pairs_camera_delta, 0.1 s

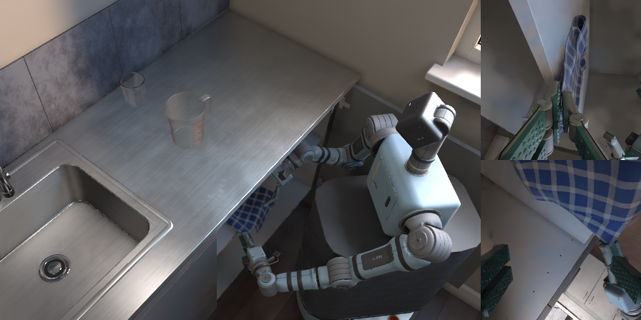R 48 118 1752, -77 63 10, 64 75 19, 110. L 18 279 1752, -31 -54 78, -5 -81 -58, 1. Camera 2090, 4 -62 -78

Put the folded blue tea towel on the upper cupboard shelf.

L: position x=+0 y=+6 z=-6 rotation rx=-0.1 ry=-0.2 rz=-0.4 grip=-1
